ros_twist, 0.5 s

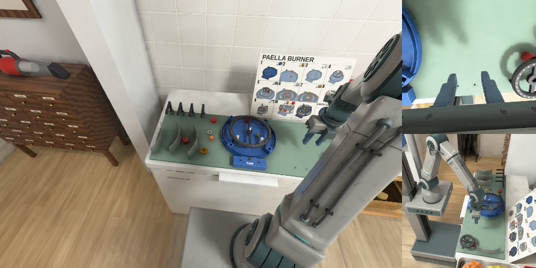R 448 -218 111, 1 0 -100, -1 -100 0, 39. Base. Camera -2 160 660, 62 8 -78, 13 -99 0

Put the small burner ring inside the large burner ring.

twist: {linear: {x: -0.066, y: -0.226, z: -0.026}, angular: {x: 0.01, y: 0.02, z: 0.00}}
gripper: {position: 0.039}
cmd_vel: {linear: {x: 0.000, y: 0.000}, angular: {z: 0.000}}
